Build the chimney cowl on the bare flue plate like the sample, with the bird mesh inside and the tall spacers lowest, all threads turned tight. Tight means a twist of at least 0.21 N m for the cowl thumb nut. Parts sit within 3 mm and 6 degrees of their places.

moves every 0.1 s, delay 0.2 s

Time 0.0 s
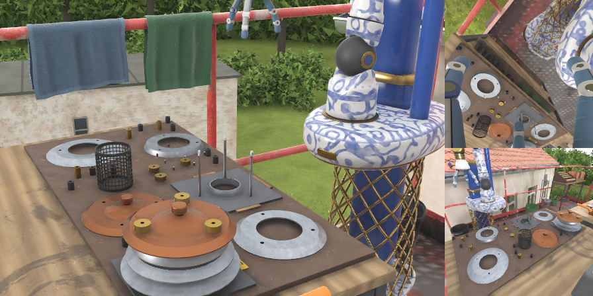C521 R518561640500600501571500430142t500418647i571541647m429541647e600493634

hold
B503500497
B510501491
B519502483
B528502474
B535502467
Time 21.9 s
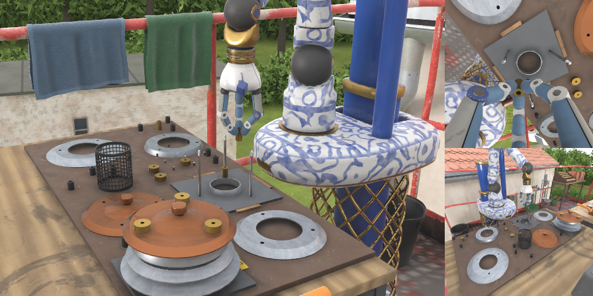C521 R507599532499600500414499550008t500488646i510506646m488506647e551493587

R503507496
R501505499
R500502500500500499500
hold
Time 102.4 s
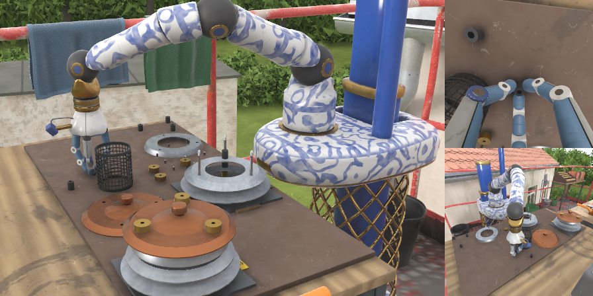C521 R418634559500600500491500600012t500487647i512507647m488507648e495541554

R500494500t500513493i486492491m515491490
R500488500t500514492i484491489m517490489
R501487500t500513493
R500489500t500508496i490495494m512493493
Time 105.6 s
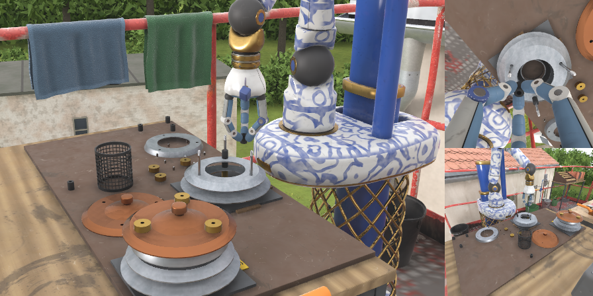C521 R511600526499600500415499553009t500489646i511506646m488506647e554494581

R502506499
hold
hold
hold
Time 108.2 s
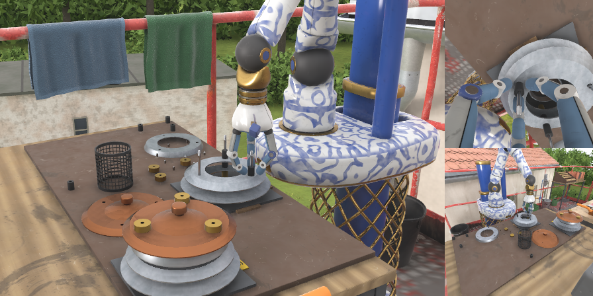C521 R514619524500600500414500551025t500480647i517510646m481510646e556499566

R500484501
R499473501
R498466501
R492471502
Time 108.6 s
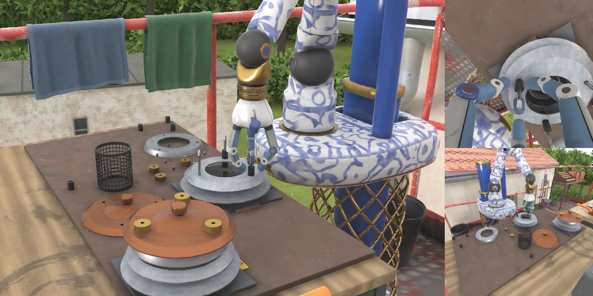C521 R514615524500600499414500551030t500477647i520511646m480512646e556497569

R484480502
R472490503
R461496504
R453499505
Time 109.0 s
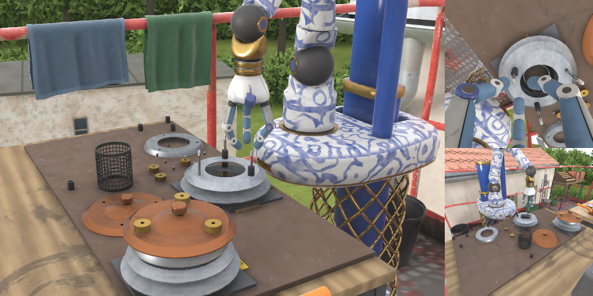C521 R511604525500600499414500551030t500477647i520511646m480512646e554495578

R449499506
R448500506
R448501506
R448503506
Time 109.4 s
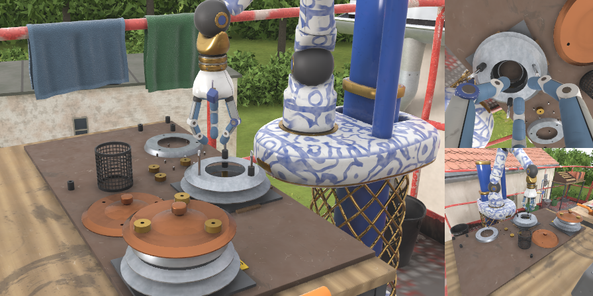C521 R493602527500600500414500551030t500477647i520511646m480512646e549498567

R448505506
R448505506e468522480
R448505506e466523483
R448505506e464524489
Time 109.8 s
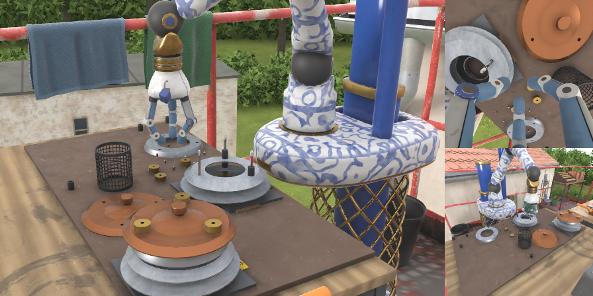C521 R467603530501600500414501551030t500477647i520512647m480512646e536506556

R448505506e462526493
R449505506
R449505506
R451508506500500502500
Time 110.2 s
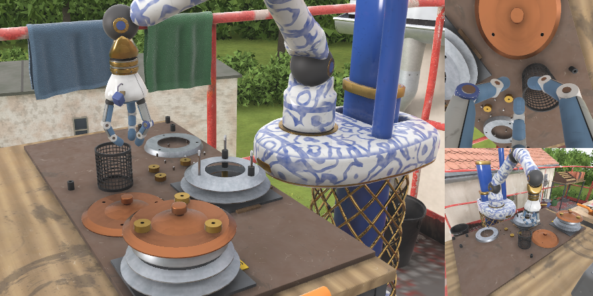C521 R444606533501600500414501551030t500477647i520512647m480512646e519518550

R455512505
R461522504
R467531503
R476533501
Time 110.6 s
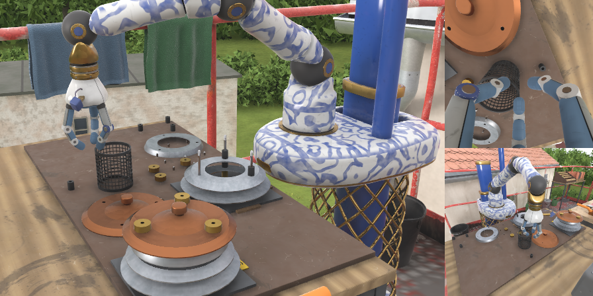C521 R425609536501600501414500551030t500477647i520512647m480512646e501533552

R484530500
R491522500
R496514500
hold
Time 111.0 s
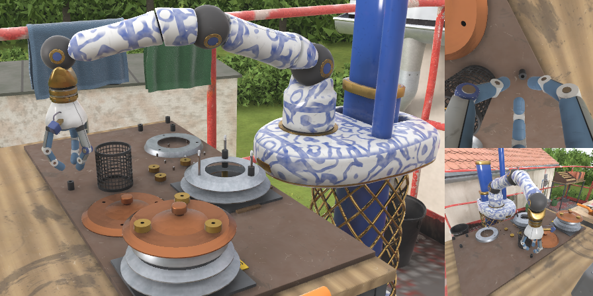C521 R411624538501600500414500551030t500477647i520512647m480512646e490548555

R500501499
hold
hold
R500503500t500502500i499499500m501499500
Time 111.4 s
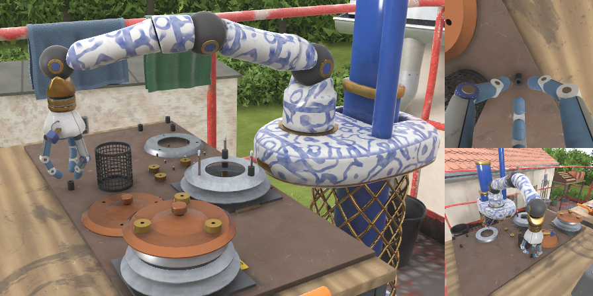C521 R410628538500600500414500551030t500477647i520512647m480512646e489550555

R501508500t500504499i496498499m504497499
R500512500t500502500i498499500m501499500
R500513500t500501499i498499499m502499499
R500510500t500505498i494496497m506497497
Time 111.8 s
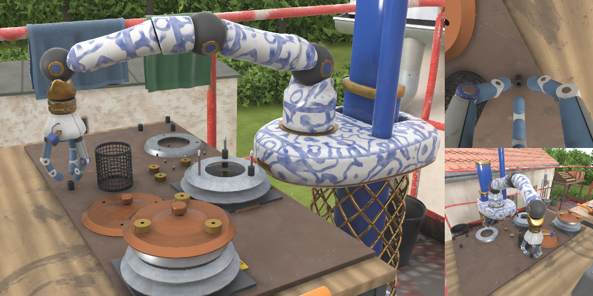C521 R410630537500600500414500551027t500479646i519511646m481511646e489551555

R500506500t500504501i497498501m503498501
Rt500502501
Rt500502501i499499502m501499502
Rt500505500i496498500m504498500
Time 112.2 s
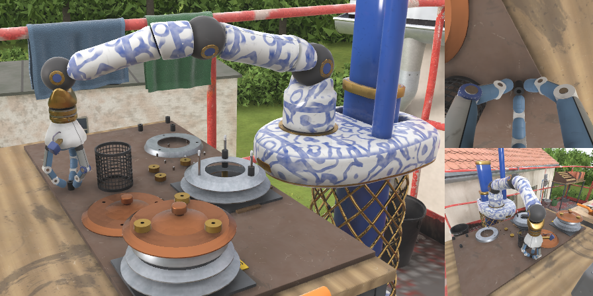C521 R410634537500600500414500551017t500483645i514508645m486508645e488553555

Ri495497500m505497500
R500500500t500505500i495497500m505497500
R500499500t500502499i496498498m504498498
R500494500t500507496i490495494m509495494
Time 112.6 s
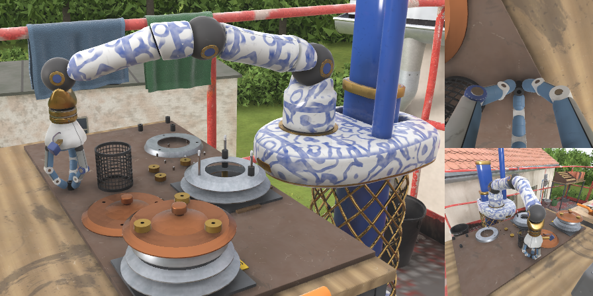C521 R410634537500600500414500551012t500486647i512507647m487507647e488553555

R500489500t500512493i485491489m515491489
R501487501t500513493i484491489m516491490
R501489501t500512494m515492491
R500494500
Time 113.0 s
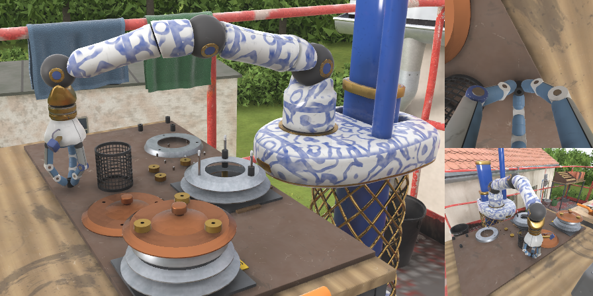C521 R410632537500600500414500551009t500488646i511506647m489506646e489551555

Rm515493491
hold
hold
R504492499
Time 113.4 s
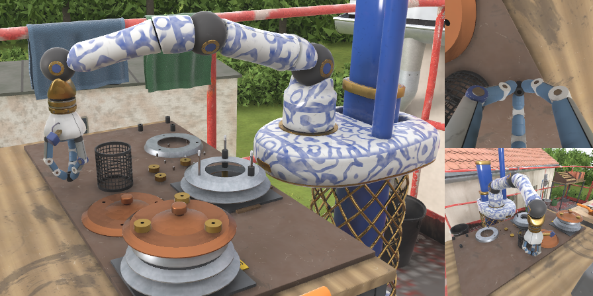C521 R410629537500600500414500551009t500488646i511506646m489505646e489550555

R508483499
R514471498
R520462497e521470493
R524462497e525469493
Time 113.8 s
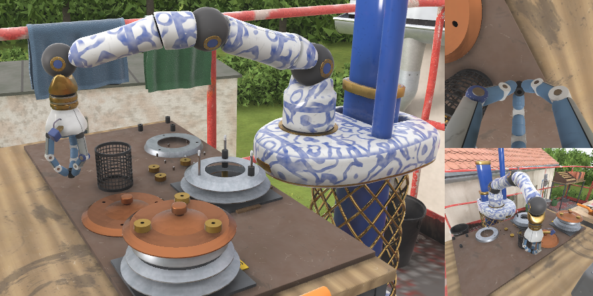C521 R412625537500600500414500551009t500488646i511506646m489506646e491547555

R527468496e525470495
R533478495e530469494
R540487494e535469494
R547492492500500499500e539469495
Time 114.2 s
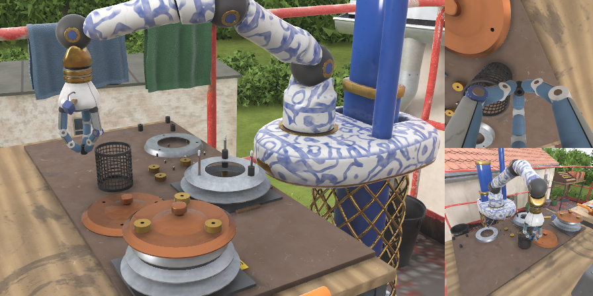C521 R422610535499600500414500551009t500488646i511506646m489506646e501533552

R552494492
R554494492
R554494492
R554494491i484490490m515494492
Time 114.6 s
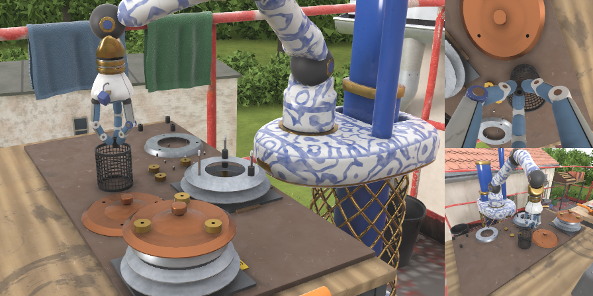C521 R439605533499600499414500551009t500488646i511506646m489506646e519518550

R553494492
R552494492
R549495492501500498500
R540496493
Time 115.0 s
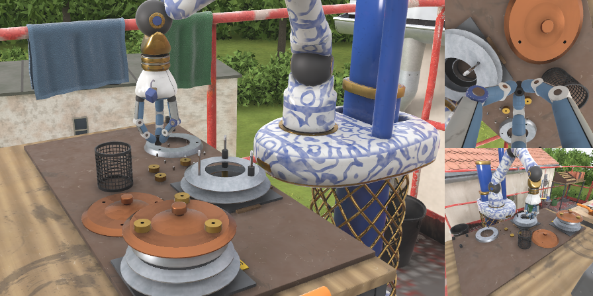C521 R463602529499600500414499551009t500488646i511506646m489506646e537506555

R529499495
R517504498
R507507499
R501505499
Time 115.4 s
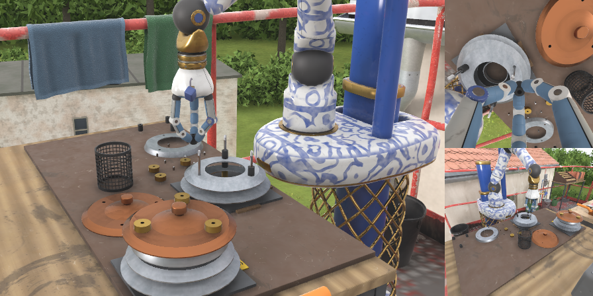C521 R484601525500600500414500551009t500488646i511506646m489506646e547501562

hold
R500500500
hold
hold
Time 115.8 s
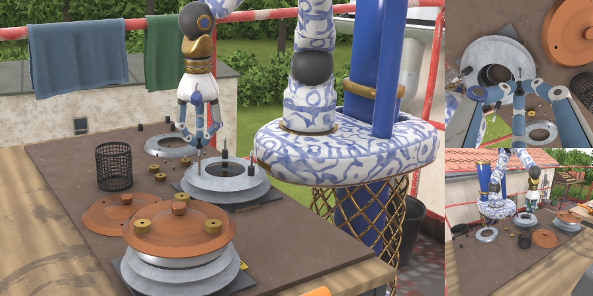C521 R485603525500600500414500551009t500488646i511506646m489506646e547501562

R500501500
R499503499
R499504499
R500505500
R500507500e502503495
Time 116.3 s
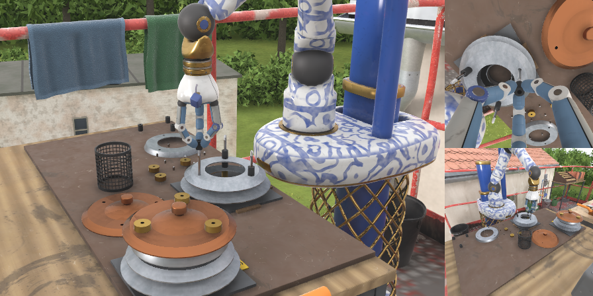C521 R485604525500600500414500551009t500488646i511506646m489506646e547501561

R500510500e501504493
R501516500e498505492
R500522500e496506489
R500524500
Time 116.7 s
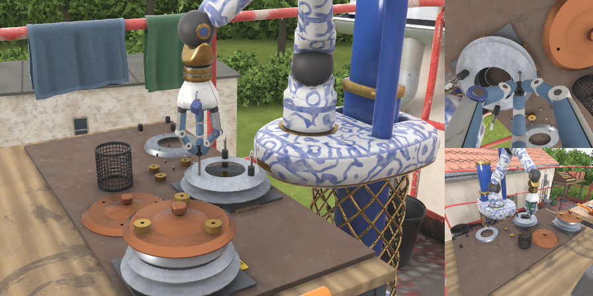C521 R485608525500600500414500551009t500488646i511506646m489506646e547503559

R500520500t500508496i488493493m511495494
R500514500t500503499i496497498m504498498
R500508500t500499500i501500500m499500500
R500504500t500499500i501500500
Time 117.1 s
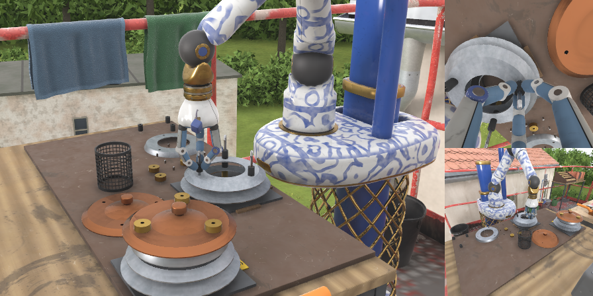C521 R485617525501600501414500551009t500488646i512506646m489506646e545506554

Rt500498500i501501500m499501500
Rt500498500i502501500m498501500
Rt500494500i505503500m495503500
Rt500493500i506503500m494504500
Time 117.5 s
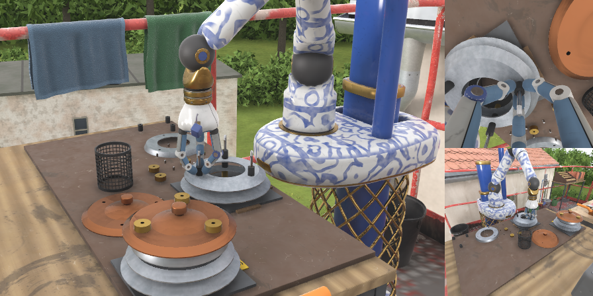C521 R485619525500600500414500551013t500486646i513507647m487507646e544506553

Ri504503500
hold
R500498500t500499500
R500493500
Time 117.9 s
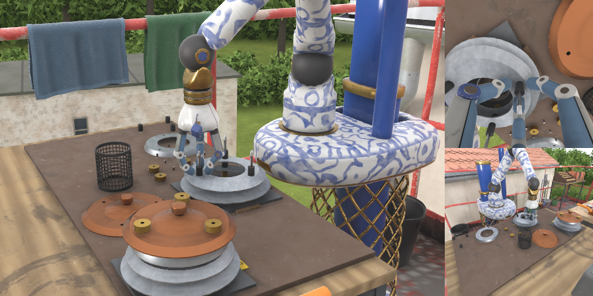C521 R485619525500600500414500551025t500479646i518510647m482510646e544506553

R500486501
R499478503
R498476507
R497485513
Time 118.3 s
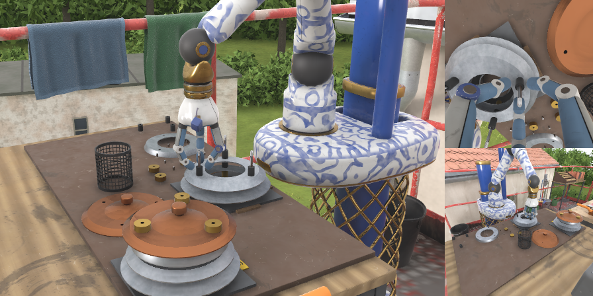C521 R485616525500600500414500551027t500478646i519511647m481511646e545505555

R495497518500500500500
R494508521
R495513520
R497511514
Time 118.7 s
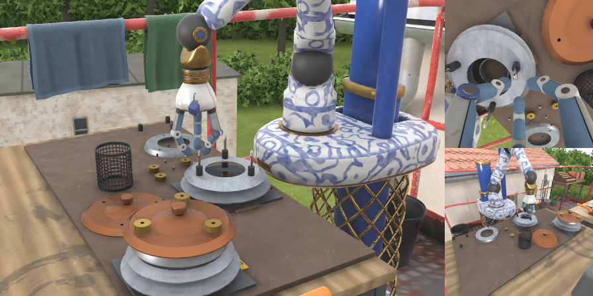C521 R484610531500600500414500551028t500478646i519511647m481511646e546502561

R498507508
hold
hold
hold
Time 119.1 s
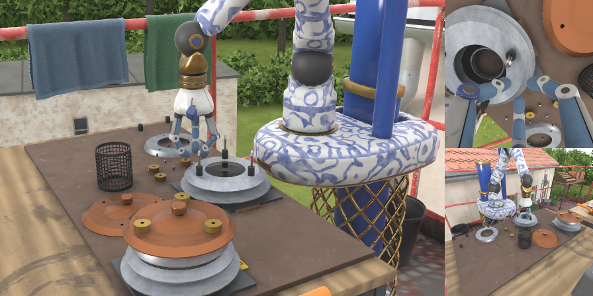C521 R482614537500600500414500551028t500478646i519511647m481511646e543502561

Rt500495502i505502502m496502502
Rt500478506i519511505m481510505
Rt500459505i537521504m463521504
Rt500452499i543525499m456526499
Rt500462495i535520495m465520495
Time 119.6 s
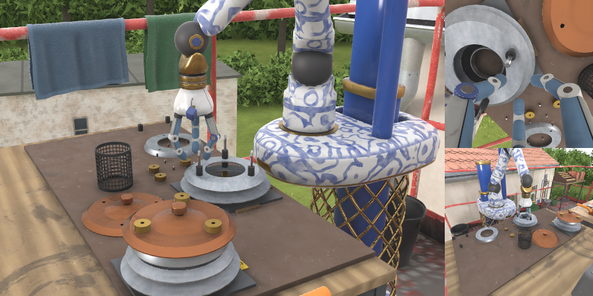C521 R482614537500600500414500551041t500471649i525514649m476514649e543502561

Rt500479495
Rt500491497
hold
Rt500501499i500500499m500500499
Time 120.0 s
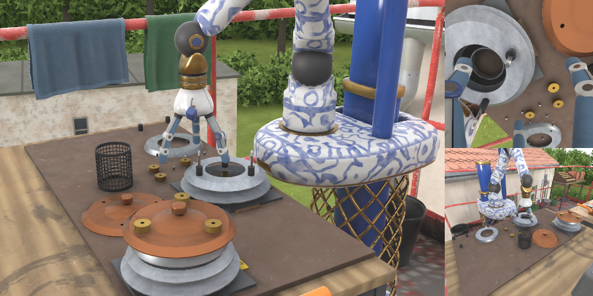C521 R482614537500600500414500551142t500420648i570540648m430540647e543502561

R498500504500503500500t500512500i494497500m506497500
R496500510500507500500t500513500i490494500m510494500
R494501515499510500500t500511500i491495500m510495500
R492502518499513499500t500506499i491495499m509495499
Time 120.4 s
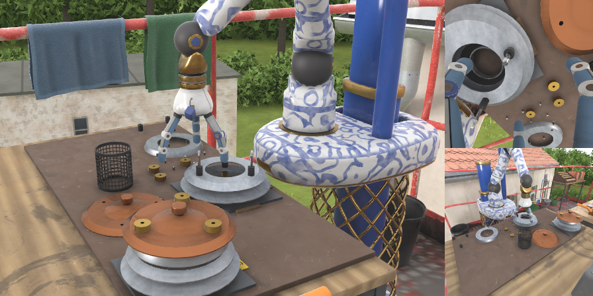C521 R482614538500600500415500552142t500422647i569540647m431539647e543502561

R491502519500515499500t500505499i491495499m509495499
R491503520500515499500t500504500i491495500m510494500
R492503520500514499500t500505500i490494500m511494500e495503496
R491502520501515499500t500507500i490494500m511494500e495503496
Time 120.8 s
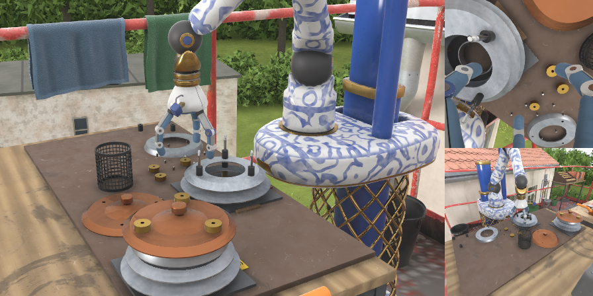C521 R478615546501600499428502570111t500435646i555531647m446531646e541502562

R491502519501515500500t500508500i490494500m510494500e494502498
R491502519500514500500t500508500i490494498m511494497e493502499
R491502520500514499500t500508500i490494494m510494493
R491503520500515499500t500508500i490494491m510494489
